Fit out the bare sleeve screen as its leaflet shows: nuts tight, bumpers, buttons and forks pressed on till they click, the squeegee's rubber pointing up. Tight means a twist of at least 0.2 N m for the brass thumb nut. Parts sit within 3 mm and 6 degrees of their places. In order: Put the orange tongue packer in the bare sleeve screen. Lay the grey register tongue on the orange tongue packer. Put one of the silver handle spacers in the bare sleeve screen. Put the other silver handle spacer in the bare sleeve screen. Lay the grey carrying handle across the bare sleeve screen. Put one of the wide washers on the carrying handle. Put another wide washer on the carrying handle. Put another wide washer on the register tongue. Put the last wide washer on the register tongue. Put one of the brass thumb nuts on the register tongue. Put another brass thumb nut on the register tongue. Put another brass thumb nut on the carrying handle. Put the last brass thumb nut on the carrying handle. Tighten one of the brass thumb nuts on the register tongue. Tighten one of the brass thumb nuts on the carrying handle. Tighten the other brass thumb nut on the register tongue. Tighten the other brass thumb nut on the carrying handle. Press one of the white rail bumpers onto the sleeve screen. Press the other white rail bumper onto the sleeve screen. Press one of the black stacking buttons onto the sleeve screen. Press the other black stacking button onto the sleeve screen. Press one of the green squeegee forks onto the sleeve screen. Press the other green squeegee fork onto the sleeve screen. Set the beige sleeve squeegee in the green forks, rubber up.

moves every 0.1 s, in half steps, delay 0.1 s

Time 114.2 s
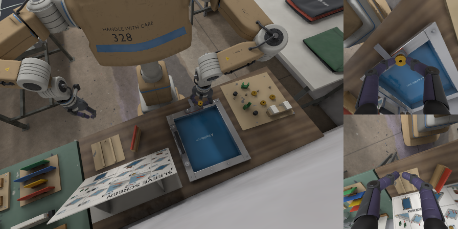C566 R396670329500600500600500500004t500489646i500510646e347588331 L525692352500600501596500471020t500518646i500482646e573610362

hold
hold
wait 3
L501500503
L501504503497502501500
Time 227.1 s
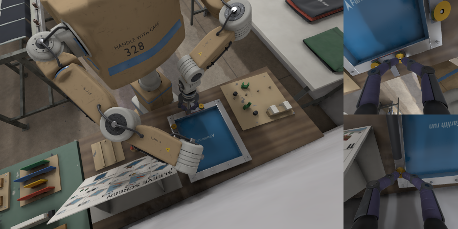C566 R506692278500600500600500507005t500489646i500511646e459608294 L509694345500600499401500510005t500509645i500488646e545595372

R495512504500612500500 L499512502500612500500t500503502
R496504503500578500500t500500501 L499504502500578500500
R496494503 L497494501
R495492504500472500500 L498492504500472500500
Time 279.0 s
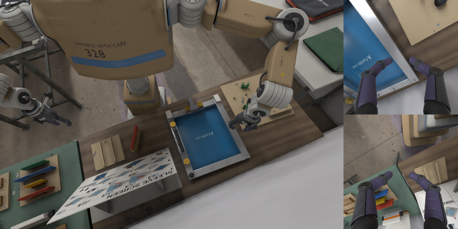C566 R367670320500600500599500488037t500473646i500526646e318588331 L571692321499600500599501484038t500527646i500473647e582596369

L578498572501488498500
L574500570500490500500
L570504566500490500500
L556512552
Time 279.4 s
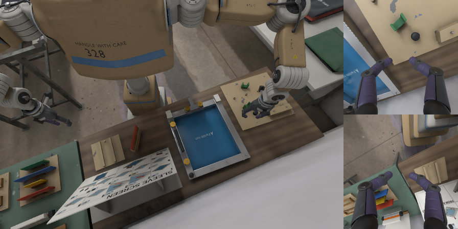C566 R367670320500600500599500488037t500473646i500526646e318588331 L588693336499600500600501492038t500527646i500473647e584593382

L540520536498496499500
L518522521
L504520509
L497512501501500498500
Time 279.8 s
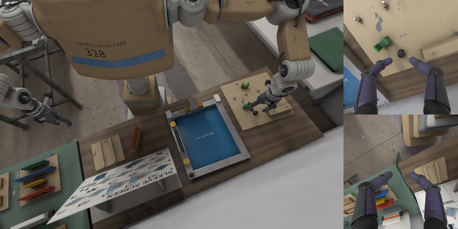C566 R367670320500600500599500488037t500473646i500526646e318588331 L596697342499600500600501495038t500527646i500473647e584593383

L497502501
hold
hold
hold
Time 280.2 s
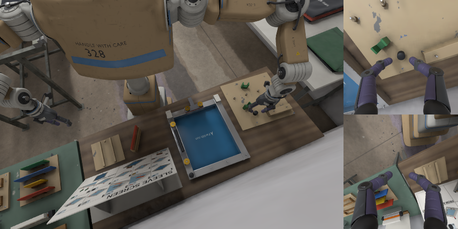C566 R367670320500600500599500488037t500473646i500526646e318588331 L596699342500600500600500495038t500527646i500473647e584593382

L499502502t500495500i500505500
L498514504500498500500
L497522505t500495500i500505500
L496520503t500495500i500505500
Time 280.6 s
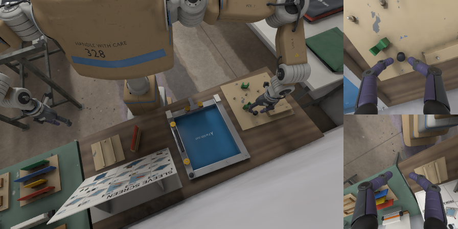C566 R367670320500600500599500488037t500473646i500526646e318588330 L596701342500600500600500496030t500523646i500477647e584594381

L499512502498500499500t500495500i500505500
Lt500495500i500505500
Lt500495500i500505500
Lt500498500i500506500
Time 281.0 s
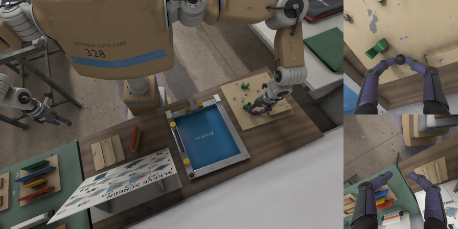C566 R367670320500600500599500488037t500473646i500526646e318588331 L596704343500600500600500496019t500517646i500482647e584595380

Lt500496498i500507497
L496498503t500492496i500514494
L497492501t500487494i500520491
L497478501
L493470487t500487495
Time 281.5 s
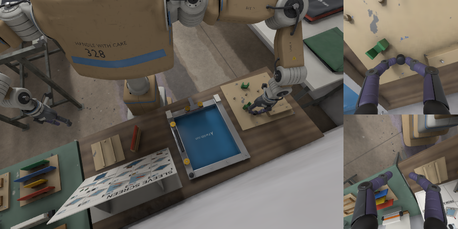C566 R367670320500600500599500488037t500473646i500526646e318588330 L596703342500600500600500496017t500517645i500484646e584594381

L483468464500502500500
L471472440500504500500
L465478421500506500500
L460484412500508500500
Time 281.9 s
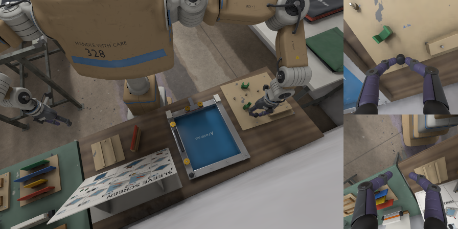C566 R367670320500600500599500488037t500473646i500526646e318588331 L592698335500600500600500494016t500517645i500484646e584595378

L459486406502510501500
L459486406500510500500
L459488409501508498500
L459488411501508498500
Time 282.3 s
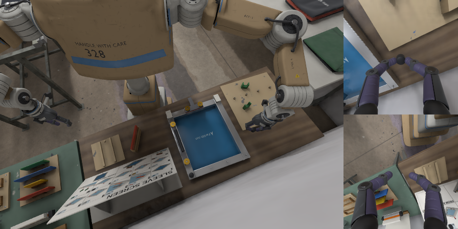C566 R367670320500600500599500488037t500473646i500526646e318588330 L583695312499600500599501487016t500517645i500484646e578600357

L458490408500508500500
L465492421498506499500
L469496434499504497500
L477500457
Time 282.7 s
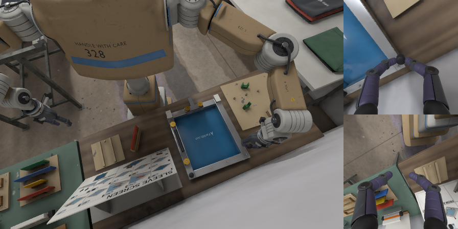C566 R367670320500600500599500488037t500473646i500526646e318588330 L575694293499600500598501482016t500517645i500484646e567603339

L488506480498502499500
L497508494
hold
hold
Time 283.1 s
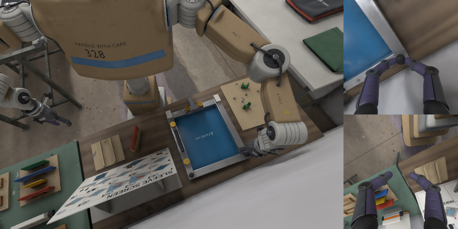C566 R367670320500600500599500488037t500473646i500526646e318588331 L573696288500600500598500481016t500517645i500484646e564604336

hold
hold
L498498504
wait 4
L500500504
L500504504
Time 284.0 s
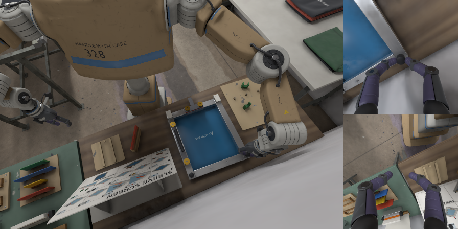C566 R367670320500600500599500488037t500473646i500526646e318588331 L573696288500600500598500481016t500517645i500484646e564604336

L500506504
L498508504
L498508504
L498508504
